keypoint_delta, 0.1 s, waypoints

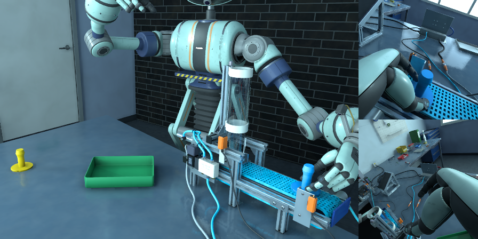R -92 -31 950, 73 64 -23, -31 0 -95, 40, tips 15 9 124, 15 84 125, 6 44 74, -10 40 66. L 307 354 664, -74 66 14, 19 1 98, 24, tips 15 -19 124, 15 -73 125, 6 -44 74, -10 -40 66. Camera 467, 1 30 96, 100 -2 0

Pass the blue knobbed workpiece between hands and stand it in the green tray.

R500500500499501499499501499t500500500i500500500m500500500r500500500 L500500500500499495501499504t500497500i500503500m500500501r500500499
